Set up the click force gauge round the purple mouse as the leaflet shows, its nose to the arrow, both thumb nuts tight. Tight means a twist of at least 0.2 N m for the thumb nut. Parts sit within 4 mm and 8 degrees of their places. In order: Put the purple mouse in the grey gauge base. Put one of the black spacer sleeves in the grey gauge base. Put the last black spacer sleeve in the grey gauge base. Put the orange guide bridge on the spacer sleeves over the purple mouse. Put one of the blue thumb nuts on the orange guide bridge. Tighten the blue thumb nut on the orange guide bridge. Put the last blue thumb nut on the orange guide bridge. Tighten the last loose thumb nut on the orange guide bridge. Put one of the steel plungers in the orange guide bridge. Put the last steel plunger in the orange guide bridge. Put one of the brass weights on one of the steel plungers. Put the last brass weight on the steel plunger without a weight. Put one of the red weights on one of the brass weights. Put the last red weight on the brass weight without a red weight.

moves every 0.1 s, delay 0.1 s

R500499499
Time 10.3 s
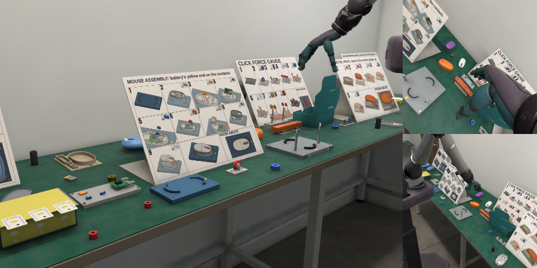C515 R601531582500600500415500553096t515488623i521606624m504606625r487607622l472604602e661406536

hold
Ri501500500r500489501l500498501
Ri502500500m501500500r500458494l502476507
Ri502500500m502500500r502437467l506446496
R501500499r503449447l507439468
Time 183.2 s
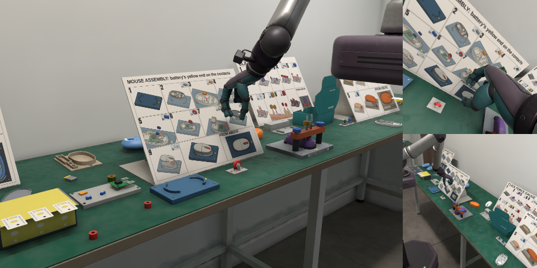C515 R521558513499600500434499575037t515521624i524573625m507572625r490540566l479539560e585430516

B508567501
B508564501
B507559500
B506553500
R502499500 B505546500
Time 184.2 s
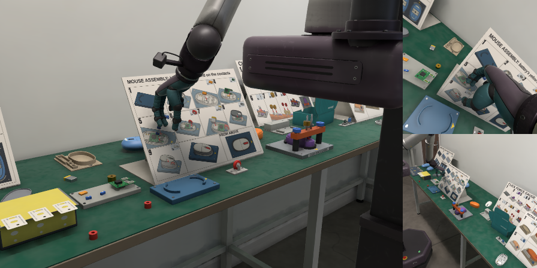C515 R478558485499600500434499575037t515521624i524573625m507572625r490540566l479539560e540430486

hold
hold
hold
hold
R493496494500505500500
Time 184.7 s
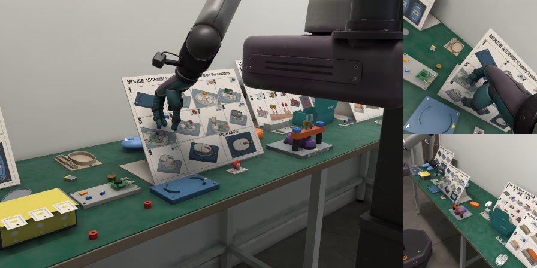C515 R478558485499600500434499575037t515521624i524573625m507572625r490540566l479539560e539430485

R484492489500512500500
R469486480500521500500
R457481472500529500500e447495473
R447477465501536500500e440500468
R442475461500540499500e440507467
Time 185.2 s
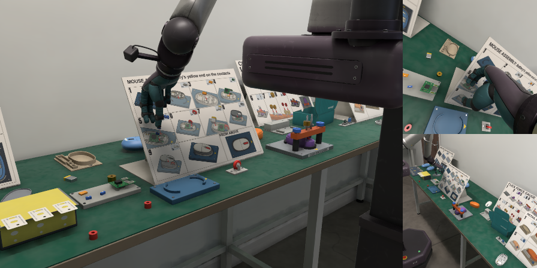C515 R465553477498600500459499591037t515521624i524573625m507572625r490540566l479539560e523428477

R441477460500540499500e441515468
R443482463499538499500
R451496475499533499500
R461512490499529499500
R475531510500530499500
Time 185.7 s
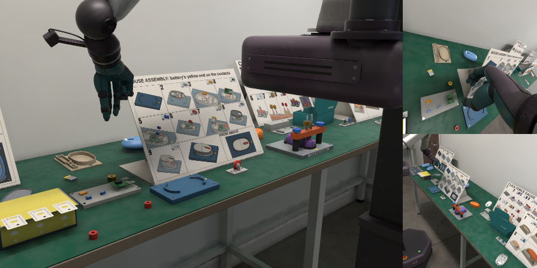C515 R444547465499600500506500600037t515521624i524573625m507572625r490540566l479539560e505434468

R487546525500533500500
R497557536500538500500
R502563540500540500500
R505564537500539500500
R505562529500536500500
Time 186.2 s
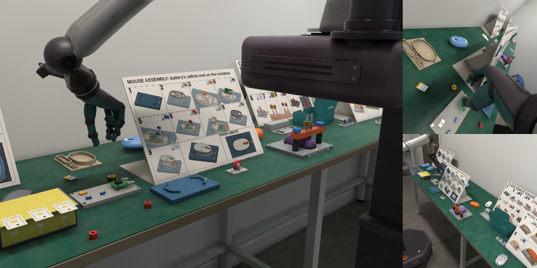C515 R440571478501600500558500581037t515521624i524573625m507572625r490540566l479539560e492463467

R505551518501528500500
R503539510501519500500
R502522504501510501500
R502510501
R502502500500502501500
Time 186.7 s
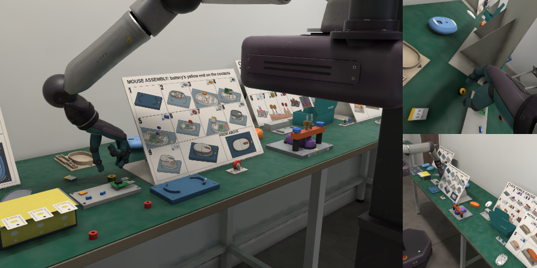C515 R440586483501600500578499563037t515521624i524573625m507572625r490540566l479539560e489479465

R502500500
hold
hold
R501504500
R501509500
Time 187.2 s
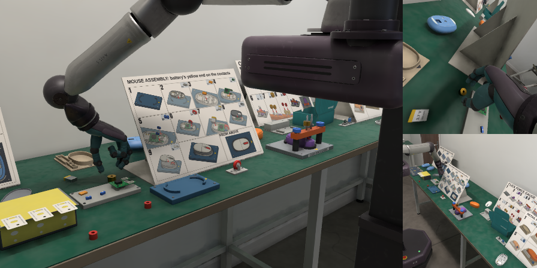C515 R441586483500600500579500562037t515521624i524573625m507572625r490540566l479539560e489480465

R501514500
R501515500
R502513500
R502511500
hold
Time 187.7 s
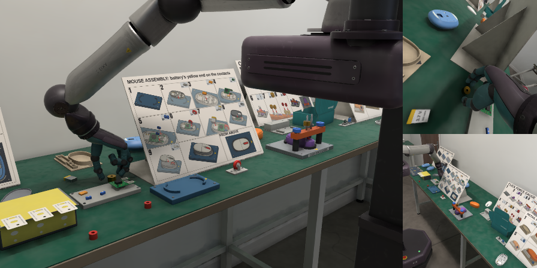C515 R441592483500600500579500562037t515521624i524573625m507572625r490540566l479539560e489485464

hold
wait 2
Rt500505500i500496500m500495500
hold
Rt500505500i500496500m500495500
Rt500504500i500496500m500495500
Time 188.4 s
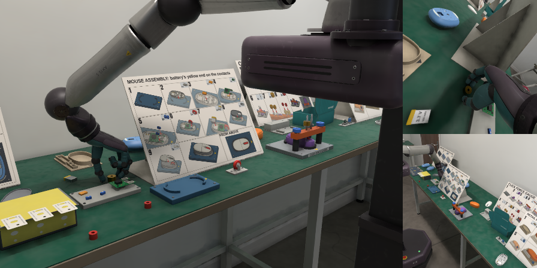C515 R441593483500600500579500562030t515524624i524570625m507569625r490540566l479539560e489486463

Rt500504500i500496500m500495500
Rt500504500i500496500m500494500
Rt500504500i500496500m500494500
Rt500504500i500496500m500494500
Rt500499500i500496500m500500499
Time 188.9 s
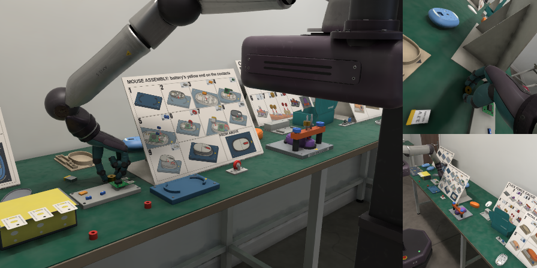C515 R441593483500600500579500562018t515530625i524564625m507562626r490540566l479539560e489486463

Ri500496500
R501494500i500496500
R501483500t500503500i500501500m500499500
R502467497t501508498i499499499m500497499l500501499
R503452492t501509498i499499499m499496499r500500497l500500497
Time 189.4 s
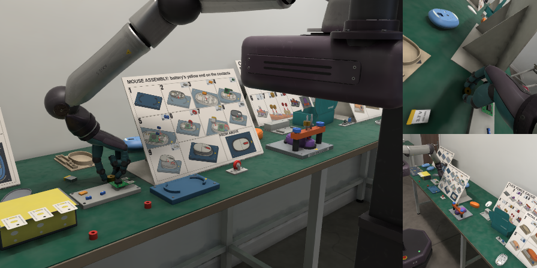C515 R441591483500600500579500562017t515529625i524559625m507562625r490540566l479539560e489484464

R506446482t500508498i500497499m499496499
R508448470t499501501i501498501m500497501r500500501l500500501
R517457467t499500501i501498501m500497501
R528468475t500500502i500497501m500496501
R545476491t500503501i500495500m500495500
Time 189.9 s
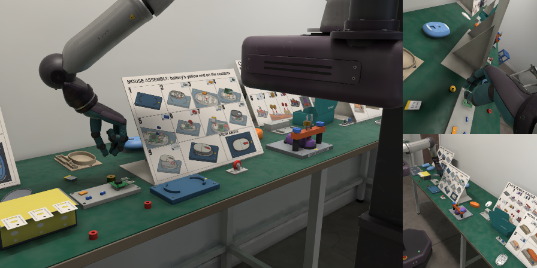C515 R443572475500600500579500562006t515537624i524558625m506557625r490540565l479539559e491467467

R560482509t500504500i500494500m500495500
R571485523t500505500i500496500m500499500
R576487532t500506498i499497499m500497499r500500499
R577489537t501510497i498495498m500495498r500500497l500500498
R576491539t501512496i498494498m500493497l501500497
